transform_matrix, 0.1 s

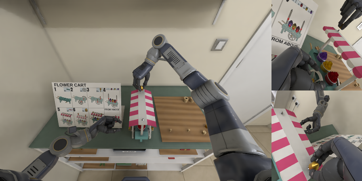R 529 -32 268, 0 0 -100, -54 84 0, 12, tips 15 32 125, 24 60 126, 6 58 125, -10 44 56, -22 42 51. L 363 90 149, -2 -97 -26, -100 2 0, 14, tips 15 -26 124, 15 -68 126, 7 -44 74, -10 -40 66, -22 -40 59. Base. Head 0 41. Camera 117 1 609, 75 0 -66, 0 -100 0
right matrix: -0.841 -0.540 -0.003 0.529 -0.540 0.841 -0.003 -0.032 0.005 -0.001 -1.000 0.268; gripper: 0.012; thumb: 0.015 0.032 0.125; index: 0.024 0.060 0.126; middle: 0.006 0.058 0.125; ring: -0.010 0.044 0.056; little: -0.022 0.042 0.051
left matrix: -0.003 -1.000 -0.020 0.363 -0.260 0.020 -0.965 0.090 0.966 0.002 -0.260 0.149; gripper: 0.014; thumb: 0.015 -0.026 0.124; index: 0.015 -0.068 0.126; middle: 0.007 -0.044 0.074; ring: -0.010 -0.040 0.066; little: -0.022 -0.040 0.059
base: 0.000 0.000 0.000
head: 0.000 0.721

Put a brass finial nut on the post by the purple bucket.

right matrix: -0.842 -0.540 -0.004 0.531 -0.540 0.842 -0.003 -0.032 0.005 -0.001 -1.000 0.265; gripper: 0.000; thumb: 0.016 0.045 0.121; index: 0.022 0.051 0.123; middle: 0.006 0.054 0.123
left matrix: -0.003 -1.000 -0.020 0.363 -0.261 0.020 -0.965 0.089 0.965 0.002 -0.261 0.149; gripper: 0.015; middle: 0.006 -0.044 0.074
